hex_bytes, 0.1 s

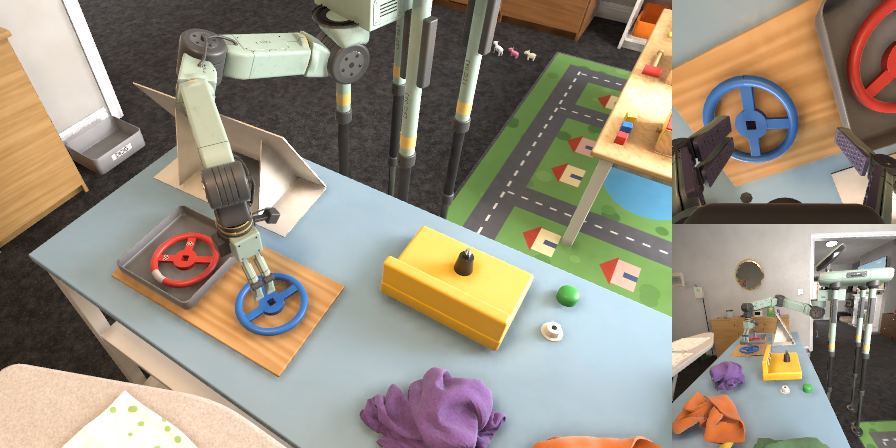R -196 814 611, 0 100 1, -58 -1 82, 114. Base. Camera 890, -2 74 67, 100 2 0

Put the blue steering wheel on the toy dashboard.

7DD7A580B80280C7DC0D6800800800
